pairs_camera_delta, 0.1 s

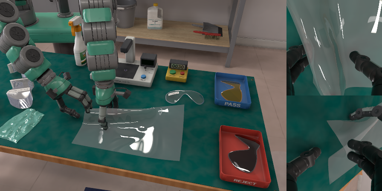R -215 54 893, 63 69 36, 75 -42 -51, 45, tips 0 -32 146, 12 30 146, -12 30 146. L -122 81 891, -1 79 61, -21 59 -78, 63, tips 0 35 147, 12 -45 148, -12 -45 148. Camera 621, 1 -80 -60

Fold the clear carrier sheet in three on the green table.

R: position x=+0 y=+0 z=+0 grip=-1 thumb thumb_x=+0 thumb_y=+0 thumb_z=+0 index index_x=+0 index_y=+0 index_z=+0 middle middle_x=+0 middle_y=+0 middle_z=+0 | L: position x=-1 y=+4 z=+1 rotation rx=-0.5 ry=-0.1 rz=+0.1 grip=-16 thumb thumb_x=+0 thumb_y=-3 thumb_z=-2 index index_x=+0 index_y=+12 index_z=-2 middle middle_x=+0 middle_y=+12 middle_z=-2
